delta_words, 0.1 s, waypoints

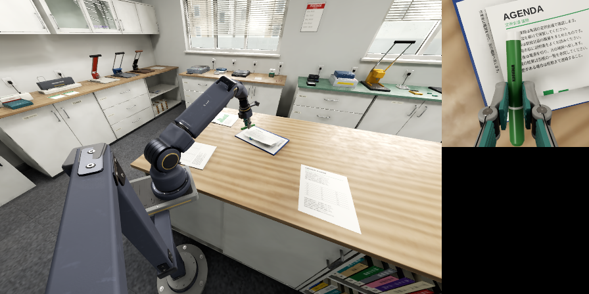R 180 484 864, 27 95 18, 55 1 -84, 15. Camera 570, 0 61 79, 100 0 0

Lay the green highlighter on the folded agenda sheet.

R right 53 down 1 near 12 ccw 7 tipright 1 close 14
